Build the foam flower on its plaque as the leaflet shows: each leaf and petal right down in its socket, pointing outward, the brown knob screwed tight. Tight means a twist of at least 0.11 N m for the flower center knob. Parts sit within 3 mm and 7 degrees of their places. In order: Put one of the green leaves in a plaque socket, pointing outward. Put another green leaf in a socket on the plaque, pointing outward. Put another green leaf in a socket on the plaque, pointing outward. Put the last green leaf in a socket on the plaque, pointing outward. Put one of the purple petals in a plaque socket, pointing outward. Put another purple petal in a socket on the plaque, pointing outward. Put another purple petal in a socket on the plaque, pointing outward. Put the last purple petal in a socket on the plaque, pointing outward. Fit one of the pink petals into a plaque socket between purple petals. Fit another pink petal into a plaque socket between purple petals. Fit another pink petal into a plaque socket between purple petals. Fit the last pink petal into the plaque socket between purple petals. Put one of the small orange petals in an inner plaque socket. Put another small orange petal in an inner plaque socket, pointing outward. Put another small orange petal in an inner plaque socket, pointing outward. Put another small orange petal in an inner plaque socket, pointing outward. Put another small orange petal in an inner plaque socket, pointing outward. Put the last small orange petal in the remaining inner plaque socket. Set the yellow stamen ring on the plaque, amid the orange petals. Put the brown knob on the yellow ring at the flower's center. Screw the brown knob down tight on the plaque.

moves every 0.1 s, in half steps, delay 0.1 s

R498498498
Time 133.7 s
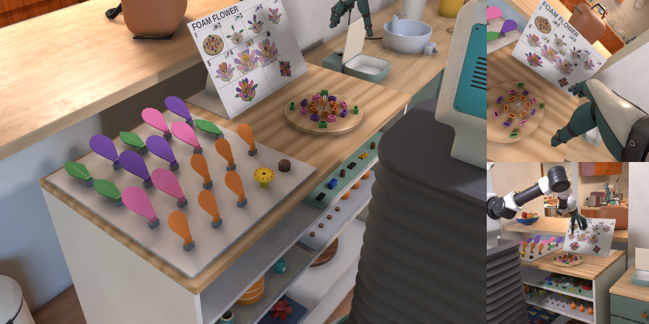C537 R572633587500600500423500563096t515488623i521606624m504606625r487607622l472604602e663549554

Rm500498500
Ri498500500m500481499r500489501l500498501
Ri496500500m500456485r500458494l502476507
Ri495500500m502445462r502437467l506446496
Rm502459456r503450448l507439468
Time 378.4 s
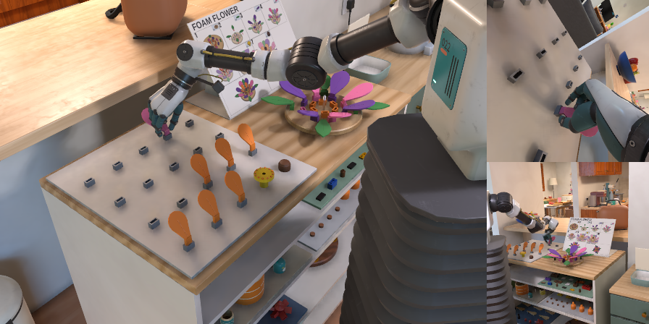C537 R441685539479596518436500423012t515528625i515567625m506543574r490540566l479539560e535626515

Rt500506499i500495500
Rt500501500i500495500
Rt500499500i500495500
Rt500502499i500497499
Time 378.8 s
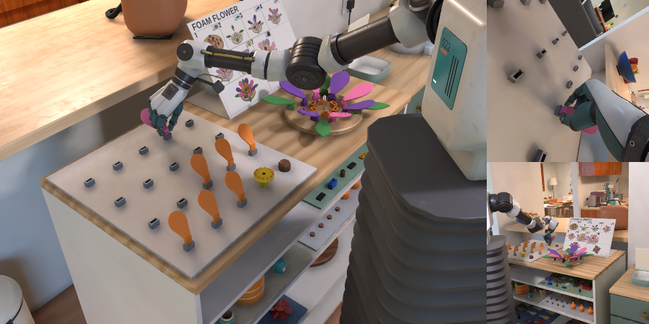C537 R442685539479596518436500423007t515531625i515562626m506543574r490540566l479539560e535626515

Rt501509498i501494498m500500498r500500498l500500499
Rt501511497i501494497m500500497r500500497l500500497
Ri501493498m500500497l501500497
Rm500500497r500500497
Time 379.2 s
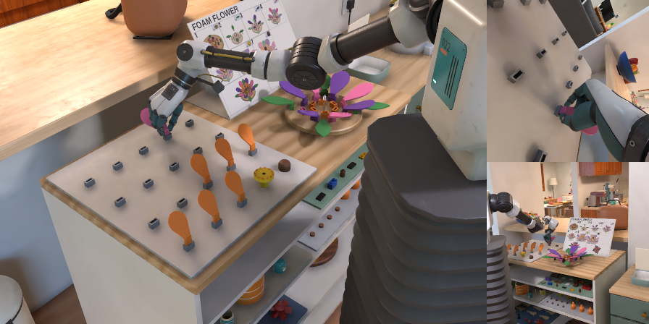C537 R442685539479596518436500423005t515533624i516561625m506544572r490540564l479539558e535626515

Rm500500497r500500497l501501498
Rm500500497l500500498
Rm500500497r500500497l500500498
Rm500500497l500500498
Rm500500497r500501497l500501498
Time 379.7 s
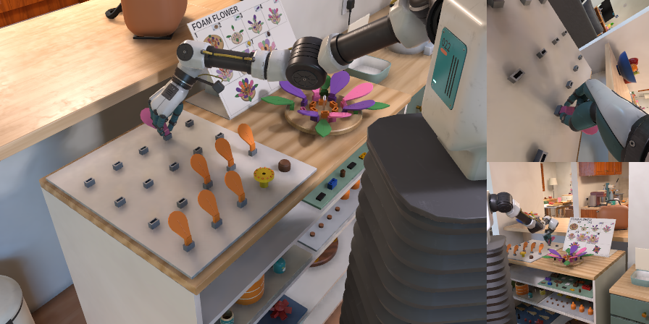C537 R442685539479596518436500423004t515533624i516561625m507544568r490540560l479539554e535626515

hold
Rm500500497r500501498l500501498
hold
hold
R502492496m500501499r500501499l500501499
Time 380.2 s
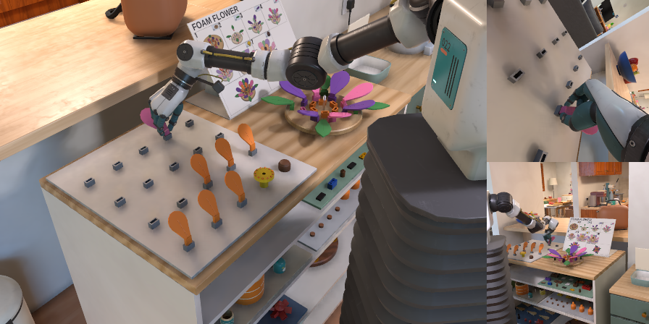C537 R442685539479596518436500423005t515533624i516561625m507544564r490541557l478541552e535626515

R502488496
R502484496
R504482498r499501499
R504478498
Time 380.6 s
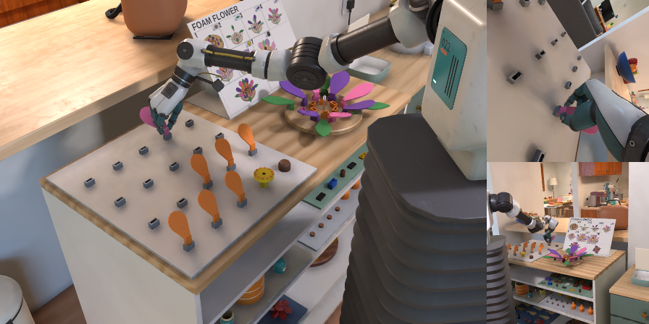C537 R441684538479596518436500423005t515533624i516561625m507545563r490542556l478542551e536626515

R504474498
R502472498
R502470500
R502464498
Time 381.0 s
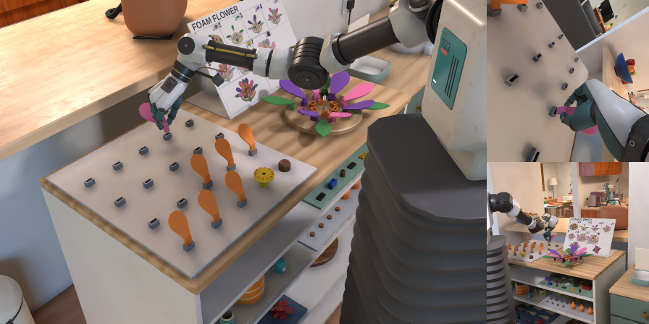C537 R442679539479596518436500423005t515534624i515561625m507545563r490542556l478542551e537626516

R506458499
R512448499500496500500
R520442502502492498500
R534448505504484496500
